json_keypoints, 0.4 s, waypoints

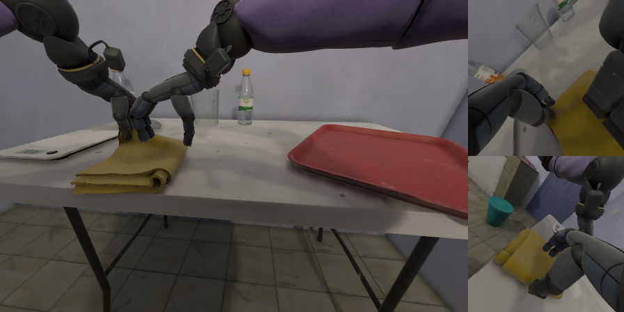R 546 163 73, -1 15 -99, -6 99 15, 60, tips 17 2 105, 26 78 107, 7 78 107. L 599 277 62, -7 0 -100, -99 -11 7, 0, tips 16 -30 106, 26 -44 107, 7 -44 107. Head 6 24. Camera 282 11 158, 91 9 -41, 10 -99 0
{"right": {"points": [547.2, 145.0, 191.5, 548.6, 122.9, 66.9, 543.8, 202.4, 78.8], "thumb": [17.0, 2.1, 105.3], "index": [26.3, 78.2, 106.6], "middle": [7.2, 78.2, 106.6]}, "left": {"points": [607.9, 277.6, 181.6, 589.5, 276.2, 62.6, 609.4, 278.3, 61.2], "thumb": [16.3, -29.9, 106.3], "index": [26.3, -44.3, 107.5], "middle": [7.2, -44.3, 107.5]}, "head": [0.103, 0.418]}

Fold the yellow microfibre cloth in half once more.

{"right": {"points": [547.2, 145.1, 191.1, 548.5, 123.1, 66.5, 543.9, 202.4, 78.3], "thumb": [16.3, 2.0, 105.1], "index": [26.3, 78.0, 106.5], "middle": [7.2, 78.4, 106.1]}, "left": {"points": [608.9, 280.1, 161.7, 590.5, 278.6, 42.7, 610.3, 280.7, 41.3], "thumb": [21.4, -64.5, 88.4], "index": [26.3, -21.4, 92.5], "middle": [7.2, -30.9, 100.3]}}
